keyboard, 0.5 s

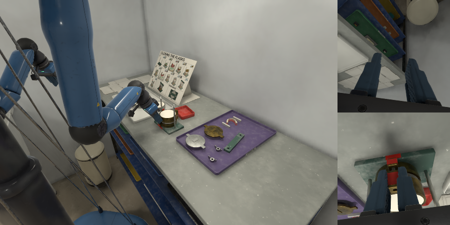R -84 514 777, 35 90 25, -58 0 82, 16. L -598 331 892, 7 91 41, -98 -1 18, 38. Base. Camera 580, -3 52 85, 100 6 0

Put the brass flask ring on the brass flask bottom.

R> f11 s1 x15
